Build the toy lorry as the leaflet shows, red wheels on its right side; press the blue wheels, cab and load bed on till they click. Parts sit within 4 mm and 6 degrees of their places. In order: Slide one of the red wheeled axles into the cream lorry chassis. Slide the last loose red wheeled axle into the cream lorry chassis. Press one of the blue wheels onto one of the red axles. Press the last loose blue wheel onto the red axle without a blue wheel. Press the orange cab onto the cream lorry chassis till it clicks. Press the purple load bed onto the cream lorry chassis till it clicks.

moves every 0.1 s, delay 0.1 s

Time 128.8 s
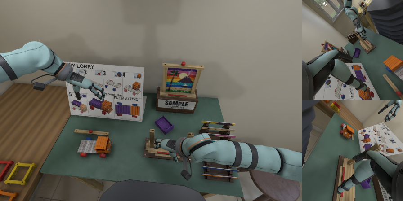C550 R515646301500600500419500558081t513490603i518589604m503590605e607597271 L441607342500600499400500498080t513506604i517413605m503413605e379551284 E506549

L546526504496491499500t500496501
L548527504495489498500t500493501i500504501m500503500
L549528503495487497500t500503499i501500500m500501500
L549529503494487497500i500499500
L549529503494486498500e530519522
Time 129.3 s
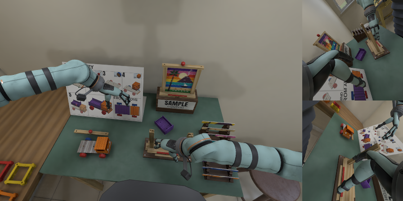C550 R515647301500600500419500558081t513490603i518589604m503590605e606597271 L466623344505599488402502478072t513501605i518417606m503416605e389562296 E506549

L549529504494486498500e533519521
L549529504494486497500t500501500e534520518
L549529504494486497500
L548529504495487498500
L548529503495488498500
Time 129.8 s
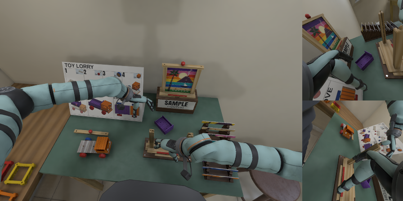C550 R515646300500600500419500558081t513490603i518589604m503590605e606597271 L494640346514596477411502454078t512506604i517415606m503416605e407573307 E506549

L546528503496489498500
L542525503497491499500
L531518502499494499500
L518511501500496499500
L507505500
